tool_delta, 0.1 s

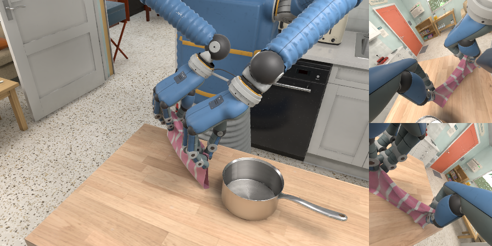R -39 635 926, -10 97 21, -91 0 -41, 0, tips 26 64 199, 36 85 201, 7 81 199, -22 81 194. L 61 598 717, 0 100 0, 99 0 15, 0, tips 25 -63 198, 36 -84 201, 8 -81 199, -22 -81 194. Camera 737, 0 57 82, 100 -1 0

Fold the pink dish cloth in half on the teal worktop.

R502502510500500500501t504534487i499477491m501492496r500501500 L500498510499500500500t505466486i499522491m500507497r500499500
